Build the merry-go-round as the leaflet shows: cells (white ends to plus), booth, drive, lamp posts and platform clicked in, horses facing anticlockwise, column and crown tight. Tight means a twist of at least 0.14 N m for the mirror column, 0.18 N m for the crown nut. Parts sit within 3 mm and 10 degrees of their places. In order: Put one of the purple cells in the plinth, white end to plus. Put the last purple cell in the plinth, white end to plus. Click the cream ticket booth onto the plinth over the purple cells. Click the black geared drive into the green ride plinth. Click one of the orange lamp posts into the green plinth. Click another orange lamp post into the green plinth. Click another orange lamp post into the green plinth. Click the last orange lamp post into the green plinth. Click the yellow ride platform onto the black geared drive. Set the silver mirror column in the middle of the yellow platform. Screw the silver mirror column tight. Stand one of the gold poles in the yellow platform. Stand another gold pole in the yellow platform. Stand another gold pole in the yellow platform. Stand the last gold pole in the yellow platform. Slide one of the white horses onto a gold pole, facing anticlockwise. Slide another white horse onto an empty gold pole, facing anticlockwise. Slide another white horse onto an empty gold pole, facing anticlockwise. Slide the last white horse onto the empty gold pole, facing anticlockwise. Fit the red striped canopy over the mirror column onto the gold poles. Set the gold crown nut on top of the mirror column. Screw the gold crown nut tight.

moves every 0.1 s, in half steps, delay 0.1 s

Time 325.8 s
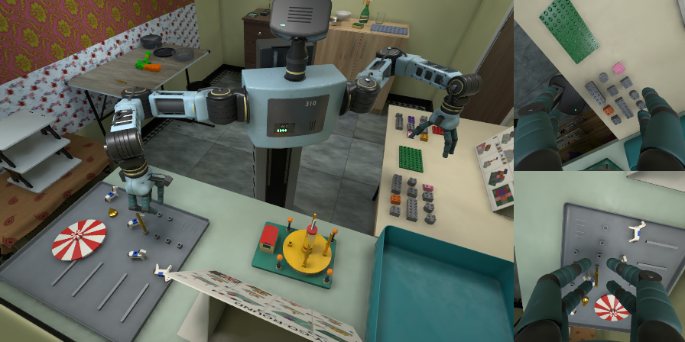C544 R421656373500600500478500403020t519482631i519518631m481518631r481482631e404615444 L658654443499600499554500416112t519566631i519434631m481434631r481566631e628607513

R388540538500530502500e512510549
R418542530500520502500e509506537
R453540519
R479536512
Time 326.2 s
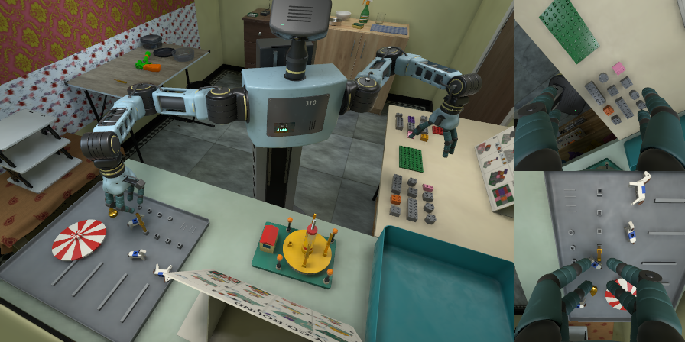C544 R404662378500600501462500407020t519482631i519518631m481518631r481482631e406617453 L658654443499600499554500416112t519566631i519434631m481434631r481566631e628607513

R492524505
hold
hold
hold
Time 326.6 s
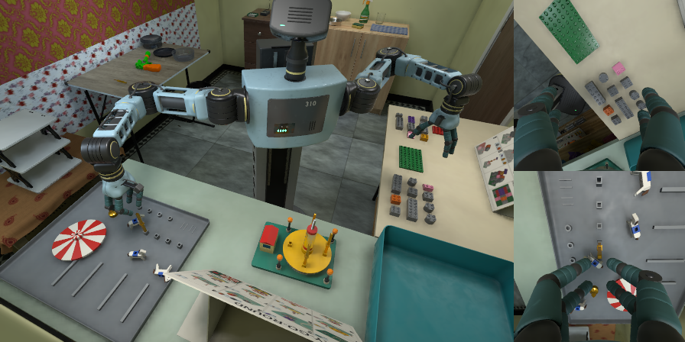C544 R402666379499600501461500408020t519482631i519518631m481518631r481482631e406616455 L658654443499600499554500416112t519566631i519434631m481434631r481566631e628607513

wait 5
R502500498
R504500498
hold
hold
hold
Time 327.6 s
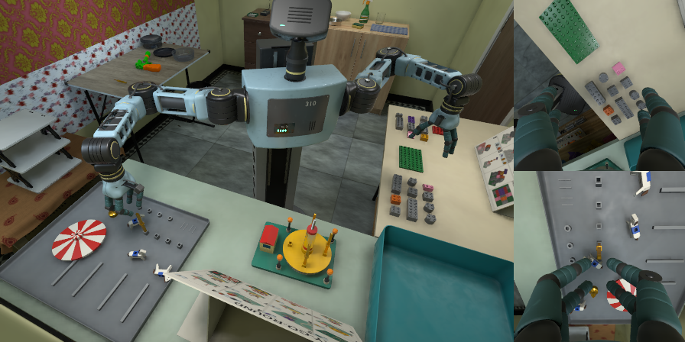C544 R402666379499600501461500408020t519482631i519518631m481518631r481482631e406616455 L658654443499600499554500416112t519566631i519434631m481434631r481566631e628607513

hold
R500512500500502500500
R500524500
R502536500
R502542500500502500500
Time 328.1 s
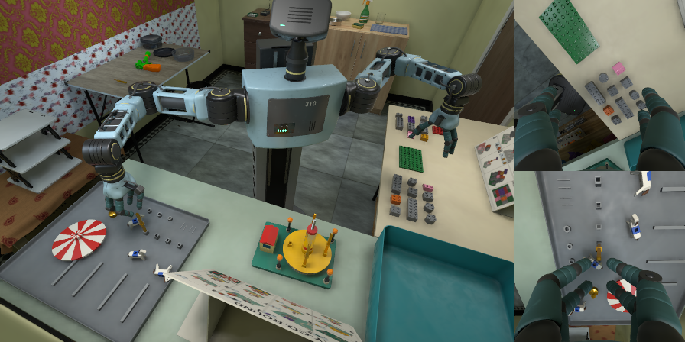C544 R403668379499600501461500408020t519482631i519518631m481518631r481482631e406616455 L658654443499600499554500416112t519566631i519434631m481434631r481566631e628607513

R502536500
R500526500
hold
R500506500
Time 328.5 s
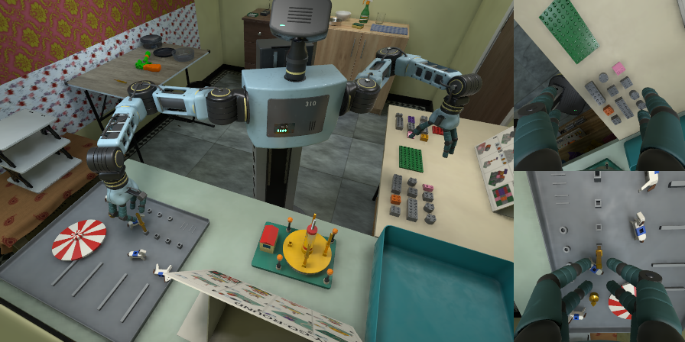C544 R403673379499600501460500408020t519482631i519518631m481518631r481482631e406616455 L658654443499600499554500416112t519566631i519434631m481434631r481566631e628607513

hold
hold
hold
Rt500504500i500495500m500496500r500505500
hold
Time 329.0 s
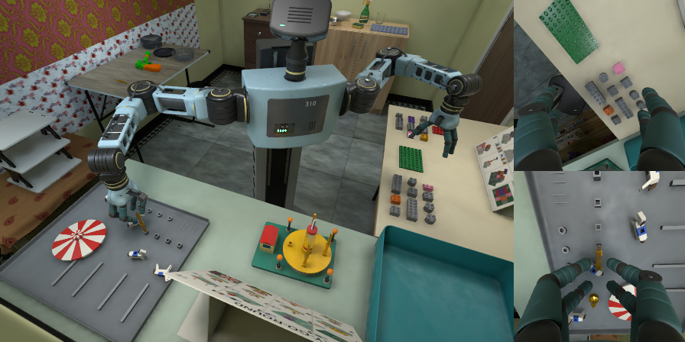C544 R403674379499600501460500408020t519482631i519518631m481518631r481482631e406616455 L658654443499600499554500416112t519566631i519434631m481434631r481566631e628607513

Rt500504500m500496500
Rt500504500i500495500m500496500r500505500
Rt500504500i500495500m500496500r500505500
Rt500504500m500496500r500505500
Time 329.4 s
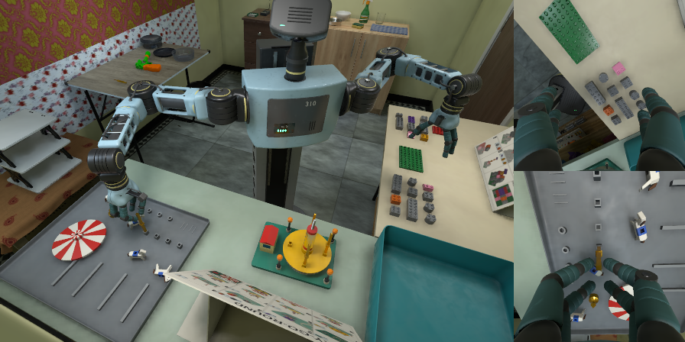C544 R403674379499600501460500408011t519486631i519513631m481514631r481487631e406616455 L658654443499600499554500416112t519566631i519434631m481434631r481566631e628607513

Rt500504500i500495500m500496500r500505500
Rt500499500i500499500m500496500r500505500
Ri500500499m500496500r500505500
Ri500500499m500496500
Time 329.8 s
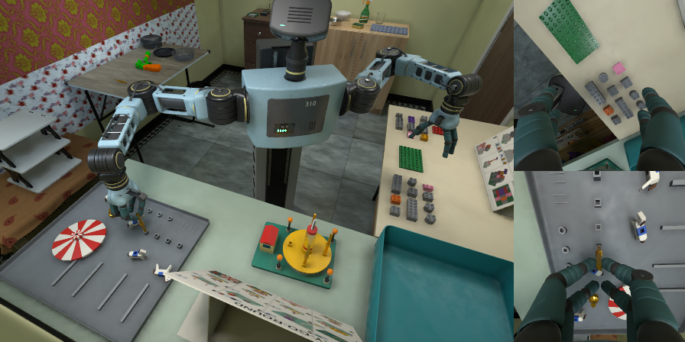C544 R403674379499600501460500408005t519488631i519510632m481509631r481493631e406616455 L658654443499600499554500416112t519566631i519434631m481434631r481566631e628607513

Rm500495500
Rt500503499i500494498m500496498r500505497
Rt500507498i500489496m500491495r500510495
Rt500510496i500485493m500486492r500515492
Ri500486494
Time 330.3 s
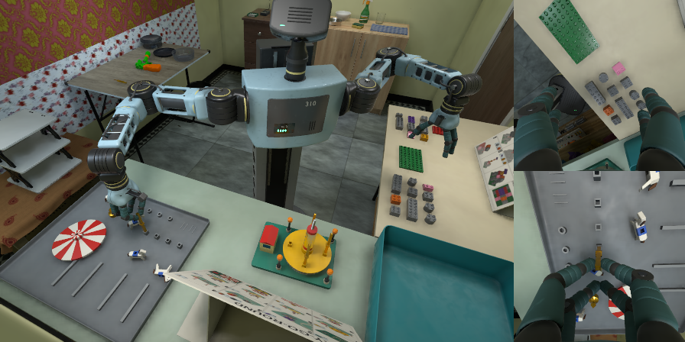C544 R403674379499600501460500408004t519489631i519508630m481507631r481495631e406616455 L658654443499600499554500416112t519566631i519434631m481434631r481566631e628607513

hold
Rm500487494
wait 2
R500492500
R500484500
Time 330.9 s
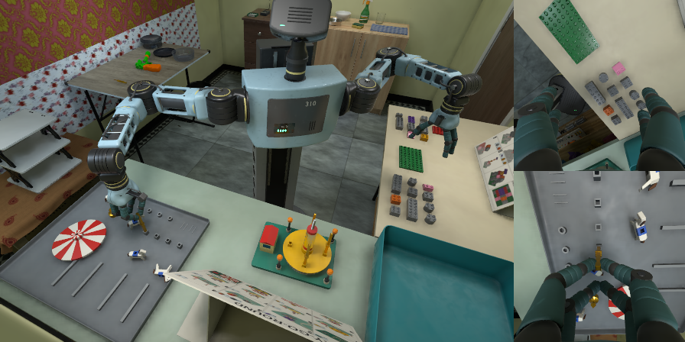C544 R403674379499600501460500408002t519489630i519508631m481507630r481496631e406616455 L658654443499600499554500416112t519566631i519434631m481434631r481566631e628607513

R500470502
R502460502e500504500
R502460500e500504498
R502468500e500506498
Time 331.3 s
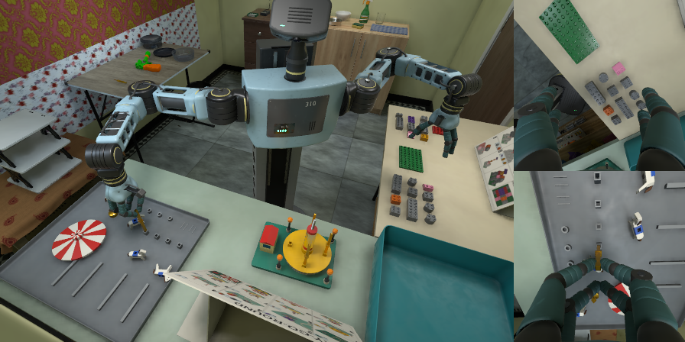C544 R403670379499600501460500408002t519489630i519508631m481507630r481496631e406616455 L658654443499600499554500416112t519566631i519434631m481434631r481566631e628607513

R502480500
hold
hold
hold
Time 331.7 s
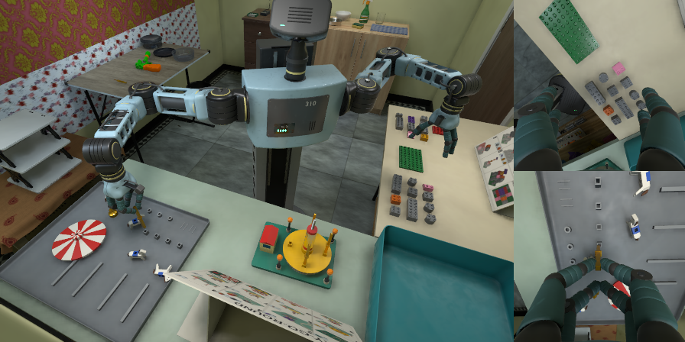C544 R403666379499600501460500408002t519489630i519508631m481507630r481496631e406617455 L658654443499600499554500416112t519566631i519434631m481434631r481566631e628607513

R508484497
R520468497
R549452490
R581444486500498500500
R611444478
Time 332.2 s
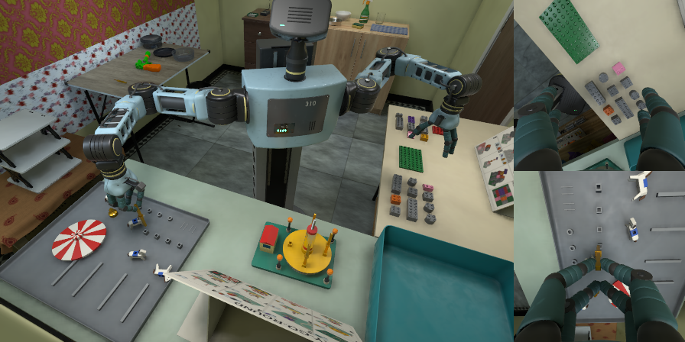C544 R406662379499600501460500408002t519489630i519508631m481507630r481496631e406616454 L658654443499600499554500416112t519566631i519434631m481434631r481566631e628607513

R629450475500496498500
R639458474500496498500e489498435
R641466476
R645472480500496500500
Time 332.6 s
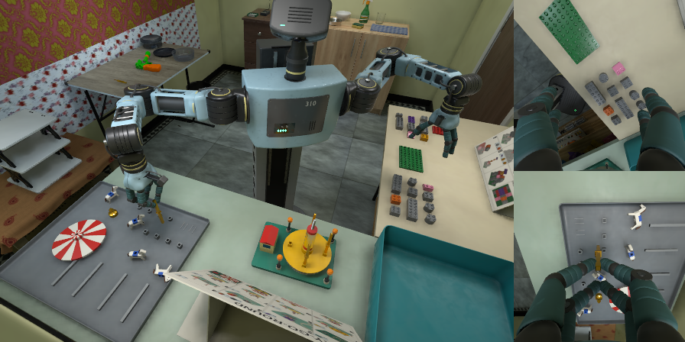C544 R424654375499600500461500408002t519489630i519508631m481507630r481496631e404615447 L658654443499600499554500416112t519566631i519434631m481434631r481566631e628607513

R649478481502496498500
R651482479502494498500
R649486475500494498500
R647492475500494498500
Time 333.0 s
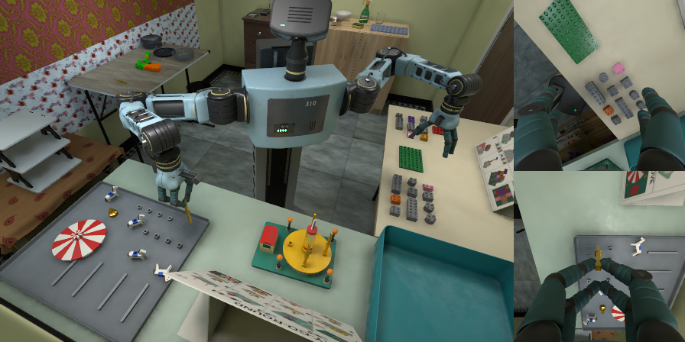C544 R448650372498600500463500407002t519489630i519508631m481507630r481496631e404613431 L658654443499600499554500416112t519566631i519434631m481434631r481566631e628607513

R645496476
R645498480500496498500e554478364
R645498482500496498500
R649498481500494498500
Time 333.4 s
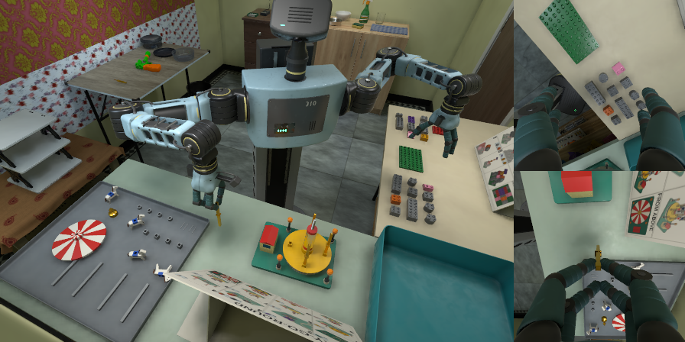C544 R471649369498600500466500406002t519489630i519508631m481507630r481496631e410611409 L659654442499600499554500416112t519566631i519434631m481434631r481566631e628607513

R651500481
R653504479500496498500
R651508477498496498500e617486393
R648518473e624488407
